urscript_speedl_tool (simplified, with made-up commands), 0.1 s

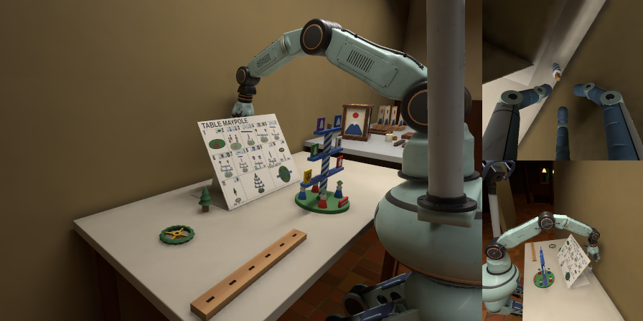R -1 226 1223, -12 99 11, -73 -16 67, 40, tips 0 -28 147, 24 14 146, -24 14 146. Base. Camera 393, 1 26 96, 100 -2 0

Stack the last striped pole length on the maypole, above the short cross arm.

speedl(in_tool([0.001, -0.015, 0.096, 0.00, 0.00, 0.00]), a=5)
rq_move(183)
set_thumb([0.000, 0.000, 0.000])
set_index([0.000, 0.000, 0.000])
set_middle([0.000, 0.000, 0.000])
set_base([0.000, 0.000, 0.00])
